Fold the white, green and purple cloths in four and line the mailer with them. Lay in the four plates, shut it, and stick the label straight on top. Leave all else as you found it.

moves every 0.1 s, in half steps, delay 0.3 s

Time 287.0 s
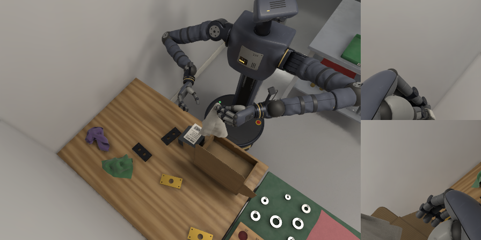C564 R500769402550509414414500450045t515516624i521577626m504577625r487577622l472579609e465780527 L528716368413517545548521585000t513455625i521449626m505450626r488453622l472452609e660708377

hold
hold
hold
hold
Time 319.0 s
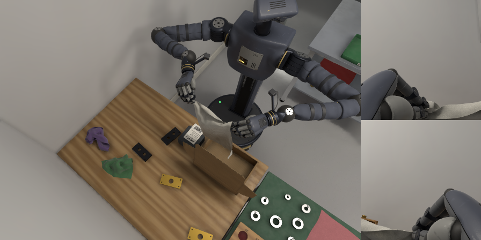C564 R501734389528554421454436439000t513542625i518550625m505548626r487547621l473549610e455750504 L543734357416554507547564561000t511454624i521450626m503448627r488453622l472452609e674728377

R517484489 L496526505522498508500
R520480486499502504500 L496532505526498509500
R519478484499502504500 L495532506528498510500
R519480484499502504500 L492532506528498510500
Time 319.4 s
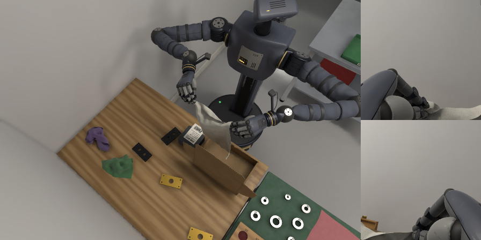C564 R503732387528554421454435440000t513542625i518550625m505548626r487547621l473549610e455749500 L542737358415551511545560567000t511454624i521450626m503448627r488453622l472452609e674733376

R517480486499502504500 L492532506529496509500
R519480484 L494532508529496509500
R520480486497502503500 L494532508528498510500
R520478486497502503500 L494532508526498509500e493528496
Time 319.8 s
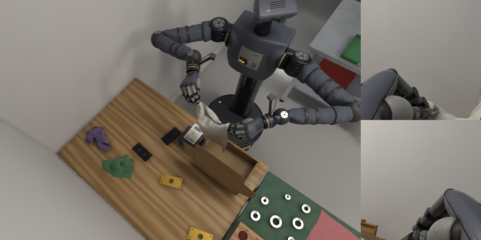C564 R507728384525554420455433441000t513542625i518550625m505548626r487547621l473549610e456747492 L541743359411542519540548578000t512454624i521450626m503449627r488453622l472452609e673741374

R519478484499502504500 L494534508528498508500
R520480486499502504500 L492534509529498509500
R520480486e510480469 L494532510528498510500
R520480486500502503500e510478472 L494532510528498510500e493548502
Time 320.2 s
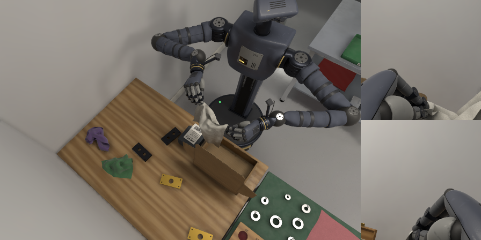C564 R511723380523554419455432442000t513542625i518550625m505548626r487547621l473549610e457745485 L540750361408531525535533588000t512454624i521450626m503449627r488453622l472452609e671748373

R519478484499502504500e510480472 L495532509529498509500e492552504
R519480484499502504500 L494532508528498508500e490554505
R517480486 L494528508525496508500e489548507
R512486489499502502500 L495522506519498505500e494542508
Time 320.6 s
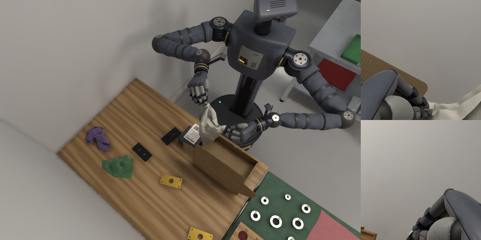C564 R515719377520554419456431443000t513542625i518550625m505548626r487547621l473549610e460741479 L538757363406519529532515593000t512454624i521450626m503449627r488453622l472452609e670758374

R508492494 L496512505512500505500e495528506
R504496498 L499506502
hold
hold
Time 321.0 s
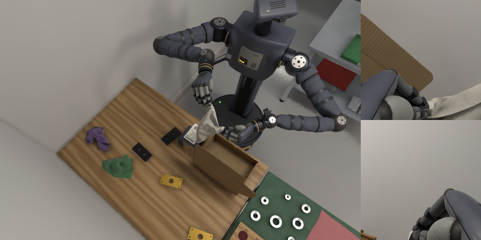C564 R518715374518554418457429444000t513542625i518550625m504548626r487547621l473549610e462738474 L537762365405510530531501595000t512454624i521450626m503449627r488453622l472452609e669766375

hold
hold
L508502499t506476489i498516493m502509495r500499500l500498500
L520506498t505492496i500503498m501498497r499491501l498493501
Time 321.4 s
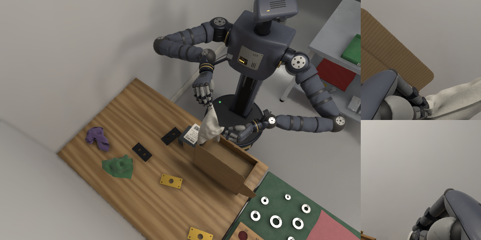C564 R519715374518554418457429444000t513542625i518550625m504548626r487547621l473549610e462738474 L537762365405509531531500595000t512454624i521450626m503449627r488453622l472452609e669767375

L536512494500502500500t503515500i499485501m501484500r499480501l498482501e535508524
L549518489t502523500i499478500m500482499r499477501l500477500e547514534
L556522487500504500500t502529500i499478499m501485498r501486499l501483499e551506538
L556520490t500517500i499487499m500490499r501491499l501491499e548494536
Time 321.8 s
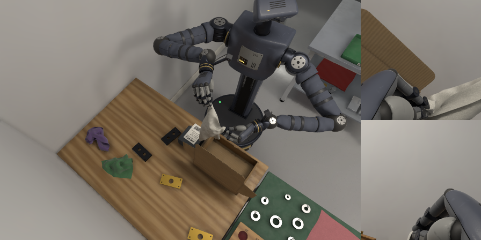C564 R518715374518554418457429444000t513542625i518550625m505548626r487547621l473549610e462738474 L539763364405509531531500595000t513454624i523448626m504446626r487447622l471447610e673767378

L542516494500502500500t500507500i499496500l501495499e536494528
L524510497500502500500e520498517
L510504498t500499500l501498500
R498500499
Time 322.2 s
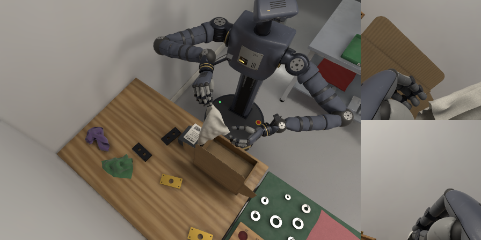C564 R519715374518554418457429444000t513542625i518550625m505548626r487547621l473549610e462738474 L551767362406509532533500595040t515481624i521425625m504427625r487427622l471426609e683767385

hold
hold
hold
hold
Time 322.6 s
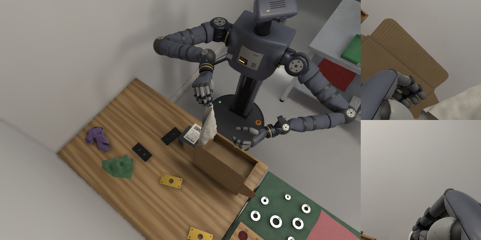C564 R518715374518554418457429444000t513542625i518550625m505548626r487547621l473549610e462738474 L553768361406509533533500594040t515481624i521426626m504426625r488426622l472423609e684767386

hold
hold
hold
hold
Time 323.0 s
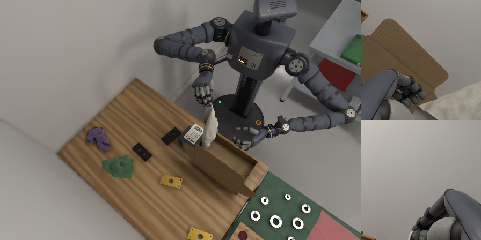C564 R518715374518554418457429444000t513542625i518550625m505548626r487547621l473549610e462738474 L553768361406509533533500594040t515481624i521426626m504426625r488426622l472423609e684767386

hold
hold
hold
hold
